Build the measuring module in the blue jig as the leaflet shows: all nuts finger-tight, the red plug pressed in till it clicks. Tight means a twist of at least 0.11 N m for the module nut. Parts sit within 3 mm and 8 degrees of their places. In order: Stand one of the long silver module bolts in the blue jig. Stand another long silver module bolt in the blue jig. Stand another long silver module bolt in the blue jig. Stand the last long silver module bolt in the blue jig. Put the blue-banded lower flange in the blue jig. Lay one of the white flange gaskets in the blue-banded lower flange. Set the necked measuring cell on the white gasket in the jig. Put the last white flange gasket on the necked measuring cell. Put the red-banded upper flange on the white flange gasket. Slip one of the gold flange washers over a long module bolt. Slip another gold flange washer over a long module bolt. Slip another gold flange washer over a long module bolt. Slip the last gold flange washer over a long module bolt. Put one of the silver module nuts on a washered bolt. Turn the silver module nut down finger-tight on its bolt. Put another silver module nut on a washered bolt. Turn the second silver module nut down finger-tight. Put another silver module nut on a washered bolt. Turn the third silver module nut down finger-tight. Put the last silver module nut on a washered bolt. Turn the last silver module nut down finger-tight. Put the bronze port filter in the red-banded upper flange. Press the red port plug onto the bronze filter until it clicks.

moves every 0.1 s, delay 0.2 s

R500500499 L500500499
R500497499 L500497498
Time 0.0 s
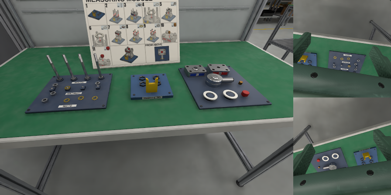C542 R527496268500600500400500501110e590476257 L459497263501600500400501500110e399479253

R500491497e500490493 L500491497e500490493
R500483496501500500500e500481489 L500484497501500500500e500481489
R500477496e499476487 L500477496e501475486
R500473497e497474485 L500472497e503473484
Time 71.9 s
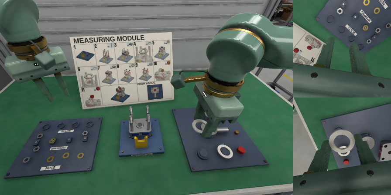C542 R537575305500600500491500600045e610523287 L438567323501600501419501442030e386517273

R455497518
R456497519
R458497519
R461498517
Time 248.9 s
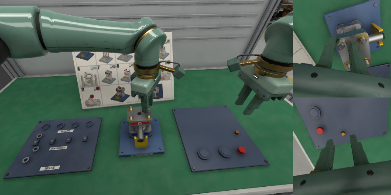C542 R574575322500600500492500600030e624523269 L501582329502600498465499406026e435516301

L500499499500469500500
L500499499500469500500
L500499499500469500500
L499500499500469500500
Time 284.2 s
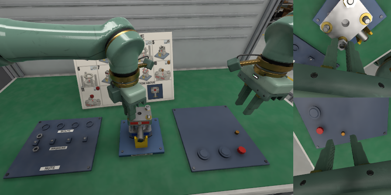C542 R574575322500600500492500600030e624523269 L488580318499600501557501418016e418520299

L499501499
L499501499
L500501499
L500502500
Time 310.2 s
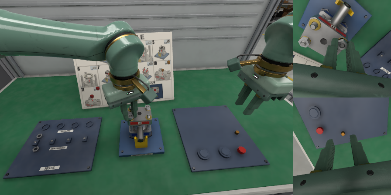C542 R574575322500600500492500600030e624523269 L487581318501600501408502460016e419514297

L500499499500540501500
L500499499500532500500
L499499499500517500500
hold
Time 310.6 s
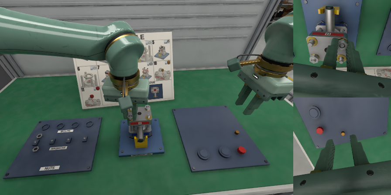C542 R574575322500600500492500600030e624523269 L488581318501600501402501517016e419513297

hold
L500499499500500500515
L500499499500500500510
hold
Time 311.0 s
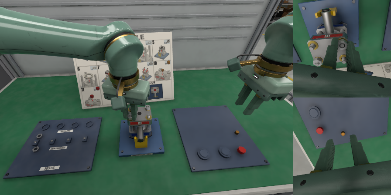C542 R574575322500600500492500600030e624523269 L488581319502600501403501526016e419512297

hold
L500500500
hold
hold
hold
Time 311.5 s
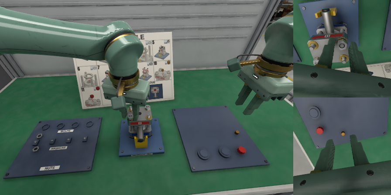C542 R574575322500600500492500600030e624523269 L488581319502600501404501526026e419512297

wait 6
L500499499500494500500
L500499499500482500500
L500500499500473500500
L500500500500469500500
L499499500500469500500
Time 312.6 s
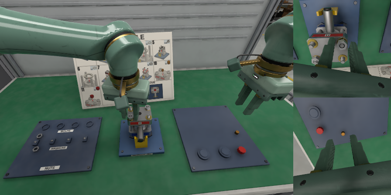C542 R574575322500600500492500600030e624523269 L488581318501600501401501514026e419513297

L499499500500469500500
L500500499500469500500
L500500499501469500500
L500500499501469500500
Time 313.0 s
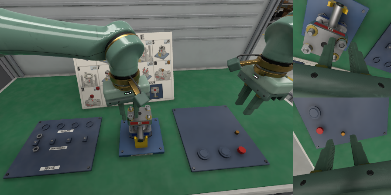C542 R574575322500600500492500600030e624523269 L487581318501600501405501469026e419513297

L500499499500469500500
L500499500500469500500
L500500500500470500500
L500500500500470500500
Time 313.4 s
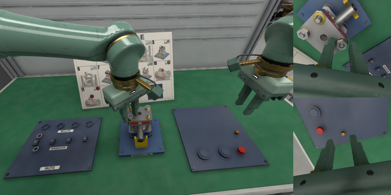C542 R574575322500600500492500600030e624523269 L487581318500600502429501429026e419514298

L500499499500469500500
L500499499500469500500
L500500499500469500500
L500500499500469500500
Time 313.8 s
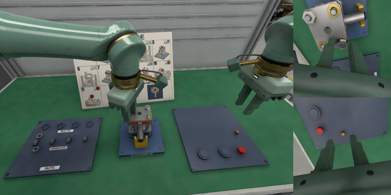C542 R574575322500600500492500600030e624523269 L488581318499600502468501405026e420515298

L500500499500469500500
L499499499501469500500
L499499499501469500500
L500499499500469500500
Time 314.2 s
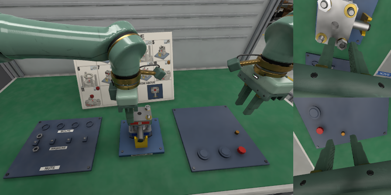C542 R574575322500600500492500600030e624523269 L488582318498600501514501401026e420517299

L500500500500469500500
L500500500500470500500
L500500499500470500500
L500499499500469500500
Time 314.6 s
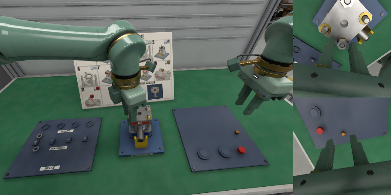C542 R574575322500600500492500600030e624523269 L488581318498600500558501418026e419518299

L500499499500469500500
L499500500500469500500
L500500500500475500500
L500499499500487500500
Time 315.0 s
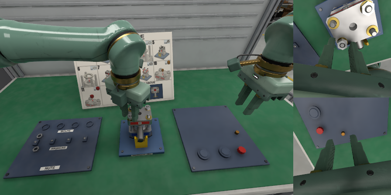C542 R574575322500600500492500600030e624523269 L488581318498600499588501452026e419520299

hold
hold
L500500500
hold
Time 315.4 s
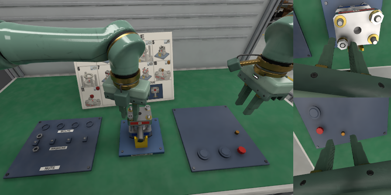C542 R574575322500600500492500600030e624523269 L488581318498600499597501474026e419521300

hold
hold
L500499499500500500495
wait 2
L500500499501500500495
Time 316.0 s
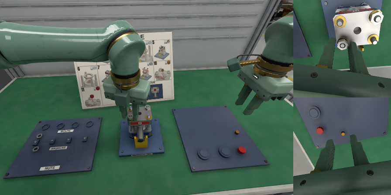C542 R574575322500600500492500600030e624523269 L488581318498600499596501474021e419521300

hold
L500500500500500500495
hold
L500500500500500500495
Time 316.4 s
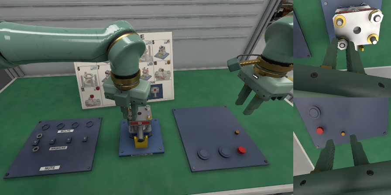C542 R574575322500600500492500600030e624523269 L488581318498600500596502474017e419521300

L500500499500500500504
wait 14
L500500500500508500500
L499500500500523500500
L499500500500535500500
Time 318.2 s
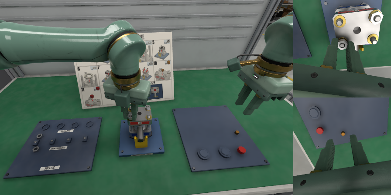C542 R574575322500600500492500600030e624523269 L488581318498600499596502472016e419521300

L499500499500539500500
L500500499500540500500
L500500499500540500500
L500500499500540500500
